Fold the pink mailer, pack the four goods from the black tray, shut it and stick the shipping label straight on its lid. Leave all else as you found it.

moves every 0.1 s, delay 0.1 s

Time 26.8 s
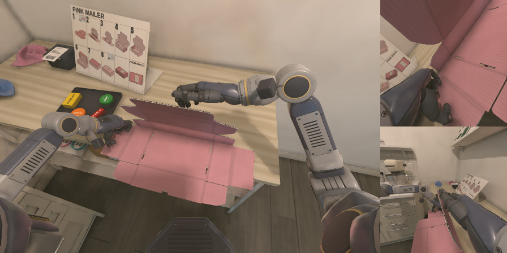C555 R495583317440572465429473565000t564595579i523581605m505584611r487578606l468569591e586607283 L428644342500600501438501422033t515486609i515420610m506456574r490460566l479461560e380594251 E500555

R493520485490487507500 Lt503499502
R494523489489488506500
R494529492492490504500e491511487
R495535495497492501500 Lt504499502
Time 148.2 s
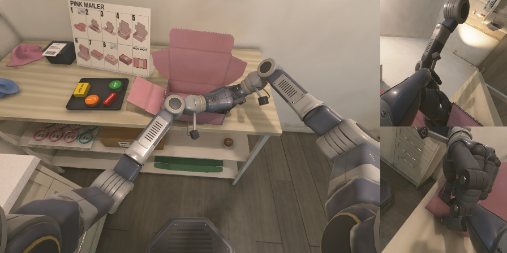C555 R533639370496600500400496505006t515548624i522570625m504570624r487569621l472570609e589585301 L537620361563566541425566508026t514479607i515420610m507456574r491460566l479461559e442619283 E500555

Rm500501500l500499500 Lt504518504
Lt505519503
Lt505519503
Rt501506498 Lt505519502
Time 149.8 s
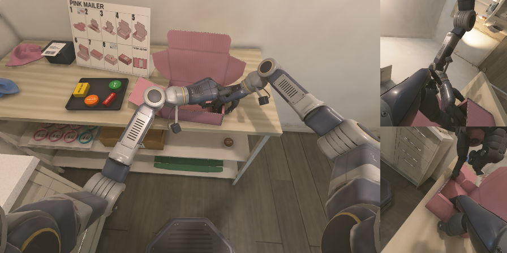C555 R533639369496600500400496505033t515533624i522581625m504582625r487580621l472581610e589585300 L520609360562567540425566507039t518492610i515420610m507456574r491460566l479461559e435619280 E500555

Ri500504500m500505501r500505500l500503499 L451496511491496507500t499498500
Ri500496500m500498500r500498500l500498501 L451497511491496508500
Rt500497500i500494500m500494500r500495500l500498501 L451496512490496508500
Ri500495500m500494500r500496500 L451495513490496507500
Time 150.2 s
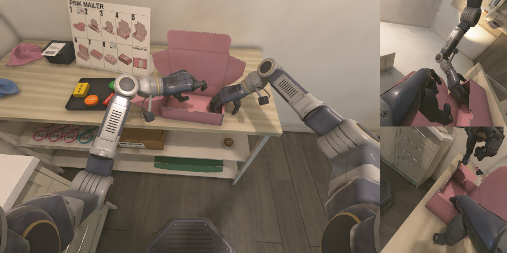C555 R533639369496600500400496505072t515507625i521593626m504595626r487592622l472592608e589585300 L499607364553577535419558494034t515487610i515420610m507456574r491460566l479461559e428617283 E500555

Rm500495500 L451495514491496507500
Ri500499500 L451495514491496507500e479480516
L452496513491496508500e478478516
L452497513491496508500
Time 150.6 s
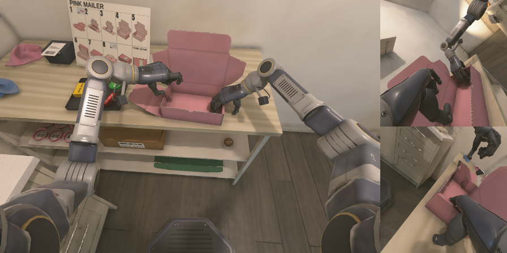C555 R533639369496600500400496505068t515506625i521588626m504589626r487589622l472590609e589585300 L477606370542587526414548481034t515487610i515420610m507456574r491460566l479461559e420610289 E500555

L451497513491495507500
L451497513491495507500
L451497513491496508500
L465498509493497506500
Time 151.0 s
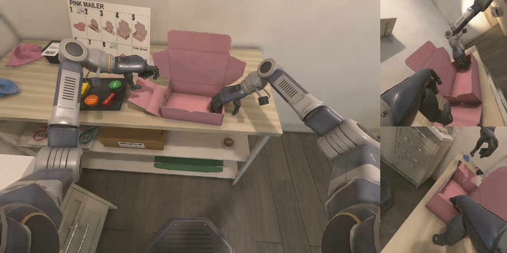C555 R533639369496600500400496505068t515505625i521588625m504589626r487589622l472590609e589585300 L455605376531594516411534469034t515487610i515420610m507456574r491460566l479461559e412600295 E500555

L486499503
hold
hold
hold
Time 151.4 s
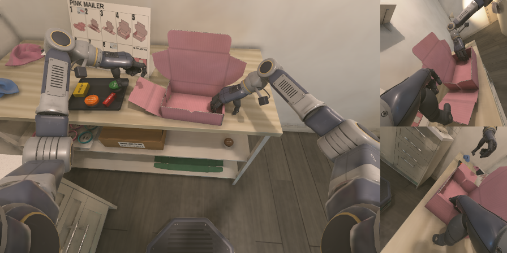C555 R533639369496600500400496505068t515505625i521588625m504589626r487589622l472590609e589585300 L445605379526596510411528465034t515487610i515420610m507456574r491460566l479461559e409595297 E500555

hold
L501500499
hold
L501500499
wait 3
Lt500501501i500498503m500500501
